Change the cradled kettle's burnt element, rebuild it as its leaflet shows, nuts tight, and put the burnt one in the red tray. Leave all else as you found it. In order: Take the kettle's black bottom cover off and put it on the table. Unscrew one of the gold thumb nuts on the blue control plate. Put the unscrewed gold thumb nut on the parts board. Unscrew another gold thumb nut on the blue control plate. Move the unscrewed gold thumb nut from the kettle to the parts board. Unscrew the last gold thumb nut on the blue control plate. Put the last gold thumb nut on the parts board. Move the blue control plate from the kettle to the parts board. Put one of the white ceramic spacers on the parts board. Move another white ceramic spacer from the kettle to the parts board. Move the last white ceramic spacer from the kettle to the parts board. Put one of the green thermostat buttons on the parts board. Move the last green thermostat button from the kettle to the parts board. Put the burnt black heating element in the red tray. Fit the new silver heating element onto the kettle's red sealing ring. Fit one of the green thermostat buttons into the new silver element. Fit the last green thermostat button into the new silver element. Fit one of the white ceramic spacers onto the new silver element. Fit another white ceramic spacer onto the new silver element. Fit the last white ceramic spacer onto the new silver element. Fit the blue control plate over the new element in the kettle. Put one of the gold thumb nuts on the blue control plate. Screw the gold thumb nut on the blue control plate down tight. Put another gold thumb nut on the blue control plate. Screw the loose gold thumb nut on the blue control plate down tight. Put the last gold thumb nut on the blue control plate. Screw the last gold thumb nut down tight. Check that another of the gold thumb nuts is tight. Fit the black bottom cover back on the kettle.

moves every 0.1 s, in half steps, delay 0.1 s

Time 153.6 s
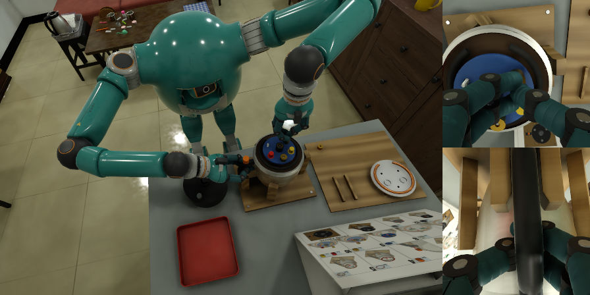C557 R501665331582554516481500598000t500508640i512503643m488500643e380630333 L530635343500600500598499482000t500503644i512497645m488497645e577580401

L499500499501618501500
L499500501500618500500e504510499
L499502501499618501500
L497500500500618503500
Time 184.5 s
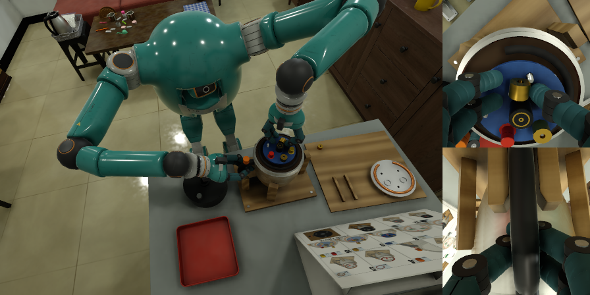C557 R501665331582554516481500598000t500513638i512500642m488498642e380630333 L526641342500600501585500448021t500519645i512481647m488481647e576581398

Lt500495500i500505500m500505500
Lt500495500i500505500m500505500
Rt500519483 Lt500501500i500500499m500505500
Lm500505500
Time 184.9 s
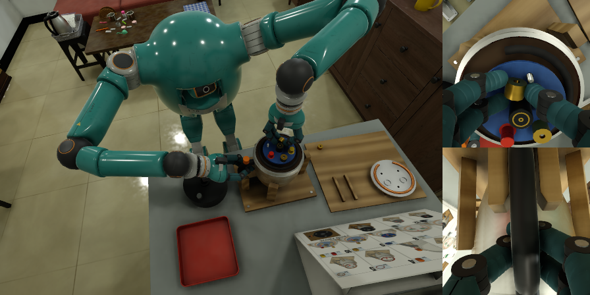C557 R501665331582554516481500598000t500513639i512500642m488498642e380630333 L526641342500600501585500448012t500515646i512485647m488487647e576581398

Lm500505500
Rt500519482m500481489 Lm500505500
Lt500499500i500499501m500501500
Lt500496499i500501500m500502499
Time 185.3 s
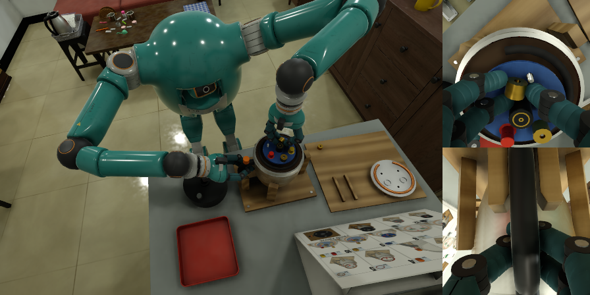C557 R501665331582554516481500598000t500513638i512500642m488498642e380630333 L526641342500600501585500448012t500517646i512484646m488492647e576581398

Rt500518484m500481488 Lt500495498i500502499m500502498
Li500503499m500503498
Lt500496499i500504499m500504498
L499498499t500496499i500505499m500505498
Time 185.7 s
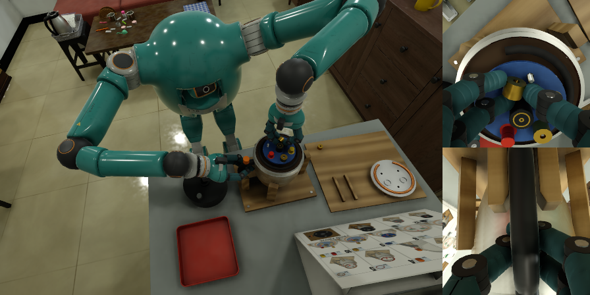C557 R501665331582554516481500598000t500513638i512500642m488497642e380630333 L526641342500600501585500448009t500514645i512484646m488492646e576581398

L499496499
L499492499
Rt500519483 L500490497i500506498
L500488497
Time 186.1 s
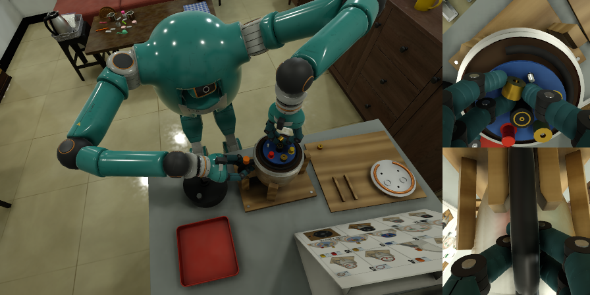C557 R501665331582554516481500598000t500513638i512500642m488498642e380630333 L526640342500600501585500448008t500513645i512484647m488493646e575581398

L499484499t500496499
Rt500519482 L499476499t500495498i500507498m500505498
L500470497t500494497
Rt500519484 L500478500t500496498i500506498m500502499
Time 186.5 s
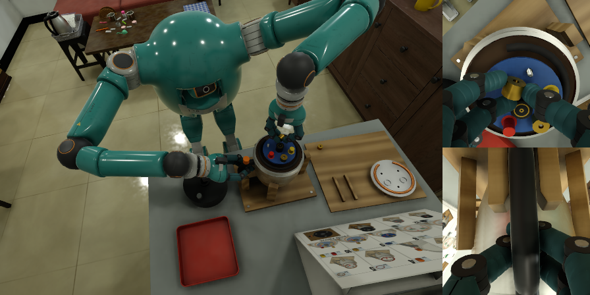C557 R501665331582554516481500598000t500513638i512500642m488497642e380630333 L526637342500600501585500448006t500513645i512484646m488495645e575580398

Rt500518484 Lt500497499m500500501
hold
L499500499
Lt500496499m500501500
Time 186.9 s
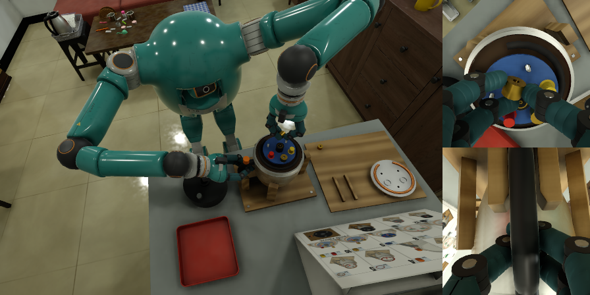C557 R501665331582554516481500598000t500513638i512500642m488497642e380630333 L526634342500600501585500448006t500513645i512484646m488496646e575579398

L513498504500504500500
L534496512500510500500
L558496522500514500500
Rt500519483 L576498529500514500500e539518557
